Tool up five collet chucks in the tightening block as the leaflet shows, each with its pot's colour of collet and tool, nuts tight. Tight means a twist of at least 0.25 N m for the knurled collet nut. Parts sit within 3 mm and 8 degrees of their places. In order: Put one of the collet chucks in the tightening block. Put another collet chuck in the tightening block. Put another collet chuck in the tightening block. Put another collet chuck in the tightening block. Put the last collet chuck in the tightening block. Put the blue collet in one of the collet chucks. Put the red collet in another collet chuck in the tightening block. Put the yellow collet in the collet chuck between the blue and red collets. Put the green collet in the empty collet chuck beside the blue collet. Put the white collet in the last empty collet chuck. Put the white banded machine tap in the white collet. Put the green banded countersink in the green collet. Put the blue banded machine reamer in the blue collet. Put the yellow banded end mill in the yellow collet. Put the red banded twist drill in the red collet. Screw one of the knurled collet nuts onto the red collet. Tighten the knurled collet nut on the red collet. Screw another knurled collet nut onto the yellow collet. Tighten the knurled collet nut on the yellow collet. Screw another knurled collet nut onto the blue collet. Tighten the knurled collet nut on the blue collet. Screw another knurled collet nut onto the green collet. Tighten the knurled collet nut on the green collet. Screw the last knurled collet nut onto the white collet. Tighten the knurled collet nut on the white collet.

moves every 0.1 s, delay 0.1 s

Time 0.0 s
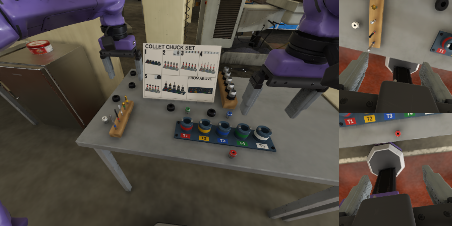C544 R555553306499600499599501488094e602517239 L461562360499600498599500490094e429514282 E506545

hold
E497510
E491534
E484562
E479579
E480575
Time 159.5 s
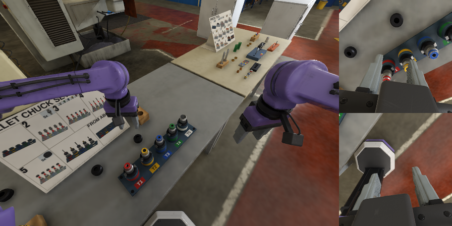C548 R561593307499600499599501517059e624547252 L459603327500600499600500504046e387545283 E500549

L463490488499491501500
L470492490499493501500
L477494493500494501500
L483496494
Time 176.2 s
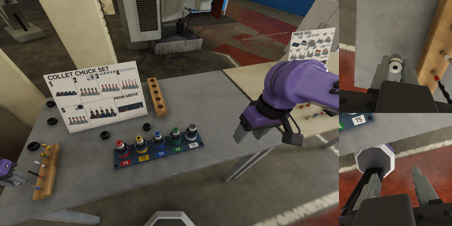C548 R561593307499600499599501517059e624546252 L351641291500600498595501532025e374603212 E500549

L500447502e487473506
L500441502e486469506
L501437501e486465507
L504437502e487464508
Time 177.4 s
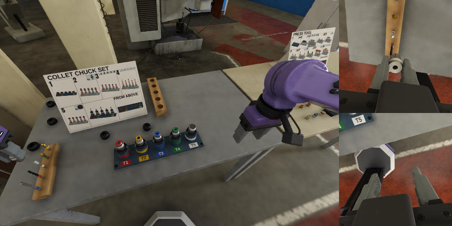C548 R561592307499600499599501517059e624546252 L374607301499600498597501525025e365581221 E500549

L560501526500505499500
L560501528501505500500
L560501528501505500500
L560501528501506500500
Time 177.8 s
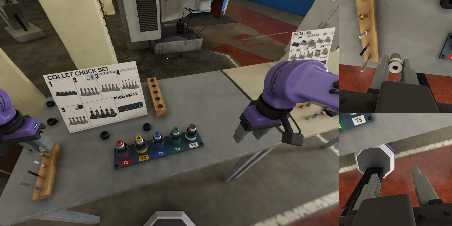C548 R561592307499600499599501517059e624546252 L392607309499600497598501520025e363576232 E500549

L561501526500506499500
L561502524500506499500
L562502523500505499500
L563502522501505499500
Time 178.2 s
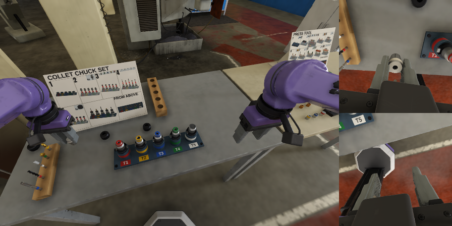C548 R561593307500600499599501517059e624546252 L411608317499600497599501514025e363571248 E500549

L564501520501505499500
L565501518501505500500
L565501516501505500500
L565501515501505500500
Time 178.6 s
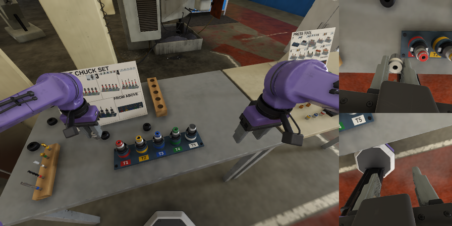C548 R561593307500600499599501517059e624546252 L431609322499600497600501508025e368565264 E500549

L564501514501505499500
L564502514501505499500e536488549
L564502514501505499500e539490547
L564502515500505499500e543493546
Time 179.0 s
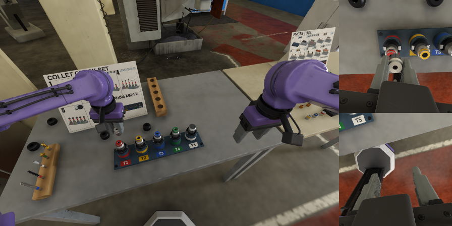C548 R561593307500600499599501517059e624546252 L448609326499600498600501504025e378559280 E500549

L564502515500505499500e546493543
L564502516501505499500e549494540
L564503515501505499500e552495536
L564503515501505499500e554497533
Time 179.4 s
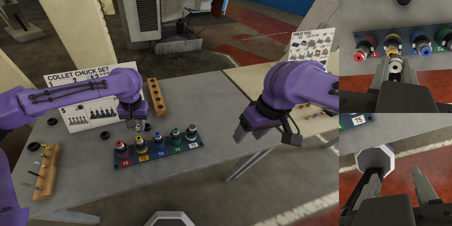C548 R561593307500600499599501517059e624547252 L470611330499600497600501498025e392557294 E500549

L564502515501505500500e556499529
L564501516501504500500e558500526
L564501516501504499500e560501522
L564502515501505499500e561502518
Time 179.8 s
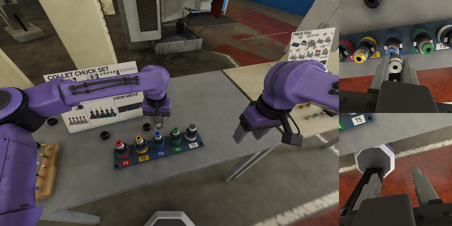C548 R561593307500600499599501517059e624547252 L490611334498600497600501493025e410556303 E500549

L563503514501505499500e561504514
L562503514501505499500e562506510
L557502514501504499500e559506506
L552501514501504499500e555507502
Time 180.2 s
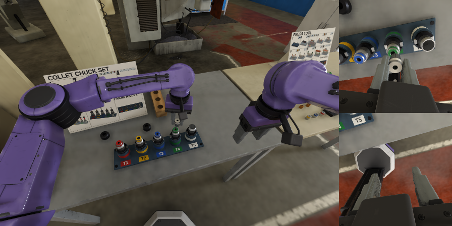C548 R561593307500600499599501517059e624546252 L510612338499600497599501487025e429557308 E500549

L545503513e549507499
L537505511501503500500e542509497
L526510508
L515514506
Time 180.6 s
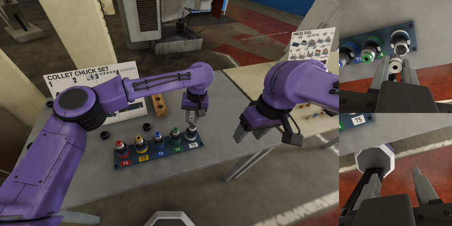C548 R561593307499600499599501517059e624546252 L524613341499600497599501484025e445559308 E500549

L506515504
L501513502
L499508501
hold
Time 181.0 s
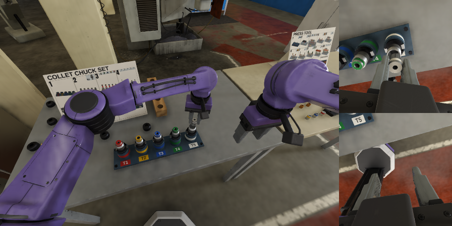C548 R561592307499600499599501517059e624546252 L527618342499600497599501483025e450561308 E500549

hold
hold
L500500500
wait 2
L499502499
L498504498
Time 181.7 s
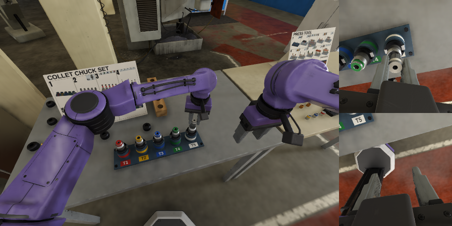C548 R561592307499600499599501517059e624546252 L527618343499600498599501483025e450562308 E500549

L497505498
L497506498
L497506499
L499506499
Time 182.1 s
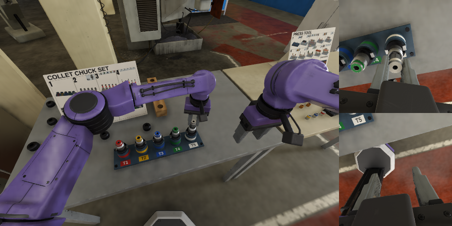C548 R561592307499600499599501517059e624546252 L526620342499600498599501483025e449562308 E500549

L499506499
L500505499
L500505499
L500505500
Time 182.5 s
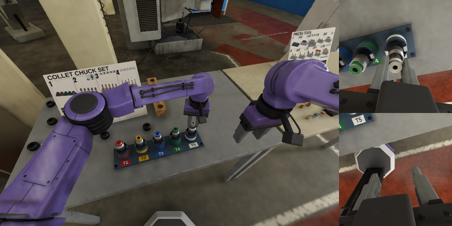C548 R561592307499600499599501517059e624546252 L526622342499600498599501483025e448563308 E500549

L500506500
L500506500
L499506500e498506501
L499505500
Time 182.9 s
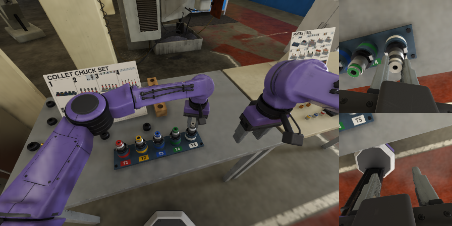C548 R561592307499600499599501517059e624546252 L526624342499600498599501483025e449564308 E500549

L499505499
L500506499
L500506500
L500506500
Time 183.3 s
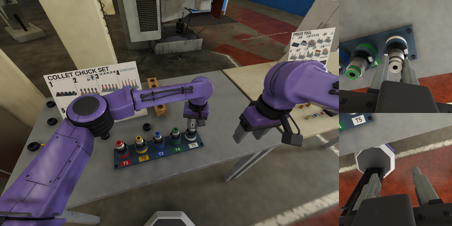C548 R561593307499600499599501517059e624547252 L525626342499600498599501483025e448566309 E500549

L500499500
hold
hold
hold
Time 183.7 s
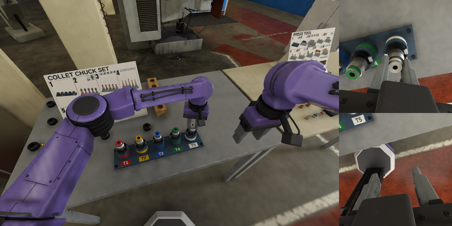C548 R561593307499600499599501517059e624547252 L525626342499600498599501483025e448566309 E500549

hold
hold
L500500499501500500518
hold
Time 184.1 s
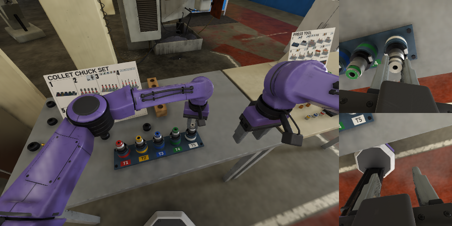C548 R561593307499600499599501517059e624547252 L525626342499600498599501483027e448565309 E500549

hold
hold
L499497500
L499493501
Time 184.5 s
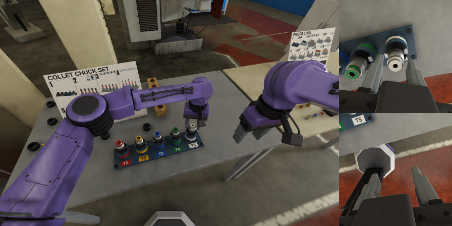C548 R561593307499600499599501517059e624547252 L526626342499600498599501483043e448565309 E500549

L499484501
L500475500
L493469499e491485498
L481467496501500499500e477483500
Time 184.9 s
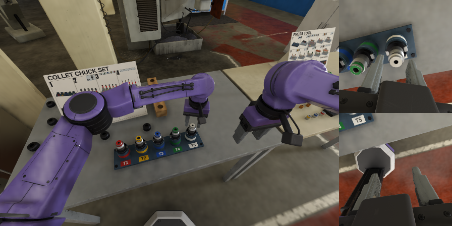C548 R561593307499600499599501517059e624547252 L525621342499600498599501483043e448563308 E500549

L464473494e459485501
L448483491500499499500e444487500
L438492488500498500500e436492497
L433497486e433495492
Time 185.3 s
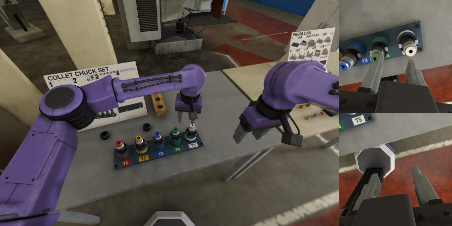C548 R561593307499600499599501517059e624547252 L515613340500600500599500484043e438558309 E500549

L432499485499498501500e433497488
L432498485499498501500e435498483
L432498485e437500479
L432500485e438502475
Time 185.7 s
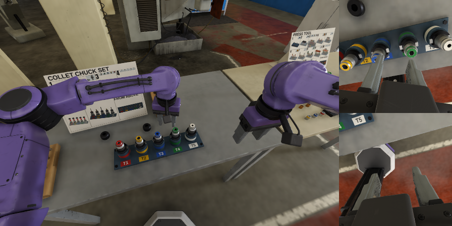C548 R561593307499600499599501517059e624547252 L494613336500600500599500486043e417557306 E500549

L432501485499498501500e440504471
L432502486e443506467
L432502485499498501500e445507463
L433502485e448509460
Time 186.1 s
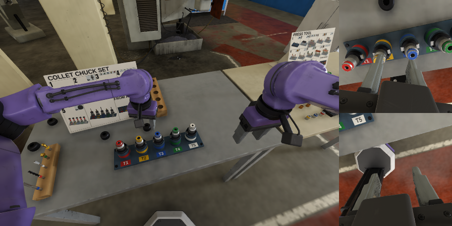C548 R561593307499600499599501517059e624546252 L473612332500600500599500487043e398558298 E500549

L434501484499498500500e451509457
L433500485e454510453
L433500485e458511450
L433500485500498501500e462513448
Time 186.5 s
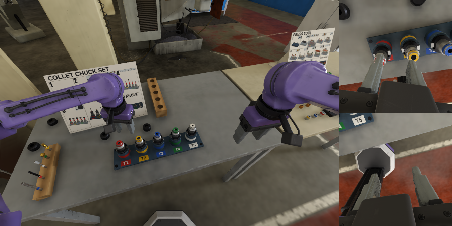C548 R561593307499600499599501517059e624547252 L453613328500600499599500489043e382561286 E500549

L433500485e467514447
L434501485499498501500
L433501485499498501503
L433501484
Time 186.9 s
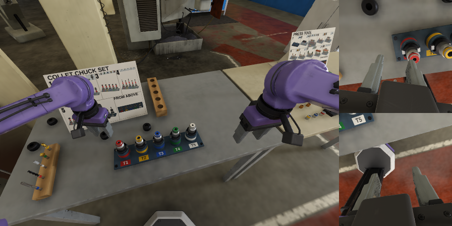C548 R561592307499600499599501517059e624546252 L432612324500600500600500491044e371564269 E500549

L432500483499498501495
L431500482
L432499481500498500500
L433500479500498500500
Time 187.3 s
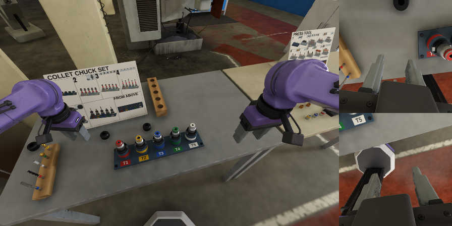C548 R561592307499600499599501517059e624546252 L412612320500600499600500492041e364569253 E500549

L434501478e497514451
L435502478499498501500
L434502478499498501497
L434502478499497501507
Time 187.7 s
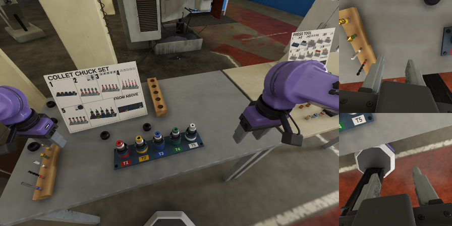C548 R561593307499600499599501517059e624547252 L391613314500600500600500494041e363575237 E500549

L436505478
L442511479
L454520483
L471529489500499501500
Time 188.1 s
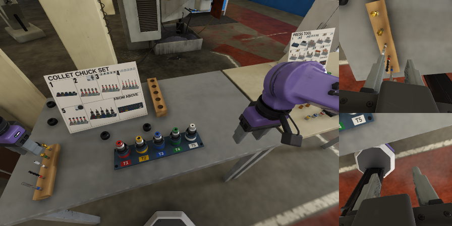C548 R561593307499600499599501517059e624547252 L374614309500600499600500496038e364579227 E500549

L485534495
L495533499500499501503
L499528500
L501521500500500500496
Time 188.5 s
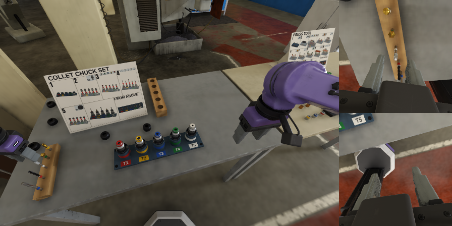C548 R561593307499600499599501517059e624547252 L367624306500600499600500497041e365582222 E500549

L501514499
hold
hold
hold
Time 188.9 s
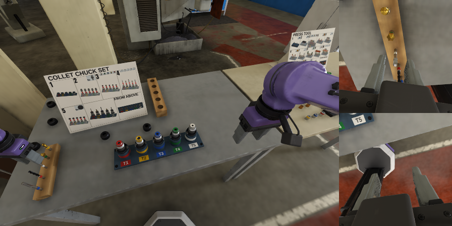C548 R561593307499600499599501517059e624547252 L367629306500600499600500497037e365582222 E500549

hold
hold
L500500500
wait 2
L500504499500500500497
L500509498500500500492
L500515497
L500520497499500501495
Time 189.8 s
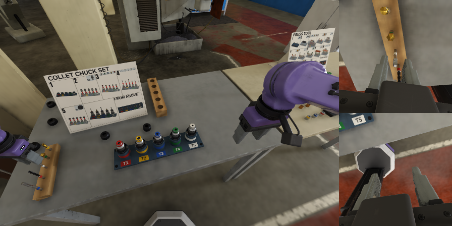C548 R561593307499600499599501517059e624547252 L367630306500600499600500497029e365583221 E500549

L501522497
L501521498
L501518499
L500514499
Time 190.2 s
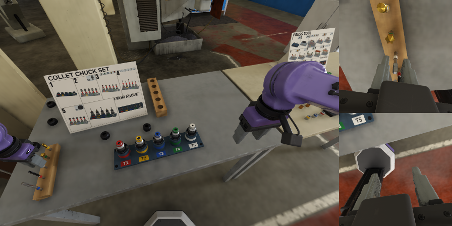C548 R561593307499600499599501517059e624547252 L367636305499600498600501497024e365583221 E500549

hold
L500504500500500500503
L500502500
L500501500500500500497
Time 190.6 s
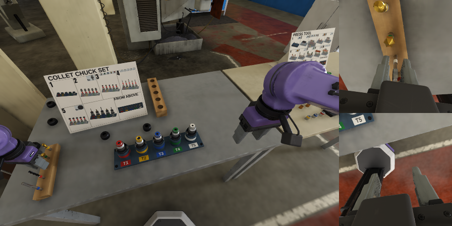C548 R561593307499600499599501517059e624547252 L367640305499600498600501497025e365584220 E500549

L500500500
L500500500500500500478
hold
hold
